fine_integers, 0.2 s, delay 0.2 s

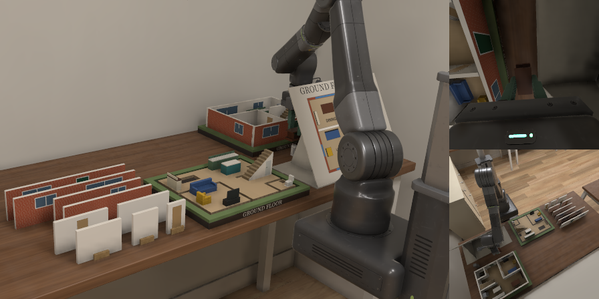R 502 -233 886, 0 0 -100, -100 0 0, 31. Base. Camera -667 1121 1460, 70 -63 -35, -65 -76 6
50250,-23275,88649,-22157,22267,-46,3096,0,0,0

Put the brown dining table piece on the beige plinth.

50064,-11861,89747,-22123,22245,28,2117,3,9,1
